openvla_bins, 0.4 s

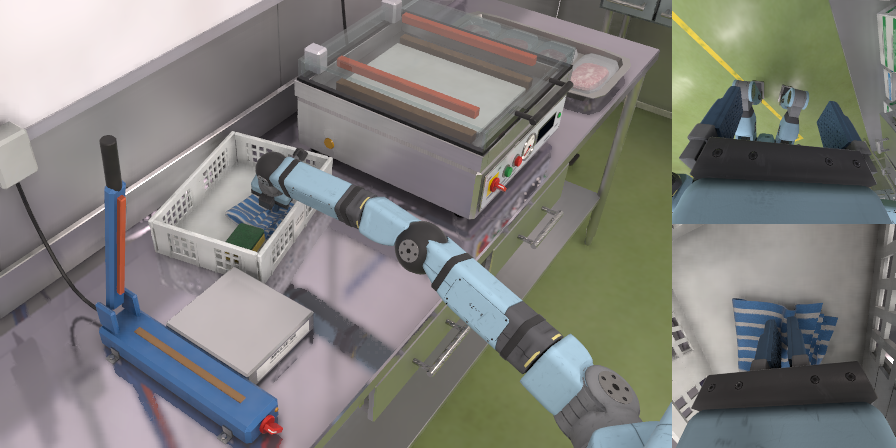R -146 -54 1853, -5 38 92, 90 42 -13, 11. L -39 543 1061, -1 75 66, -15 -66 74, 94. Camera 2071, 1 -75 -66

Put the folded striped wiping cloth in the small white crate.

133 130 128 125 135 124 1 128 128 128 128 128 128 255
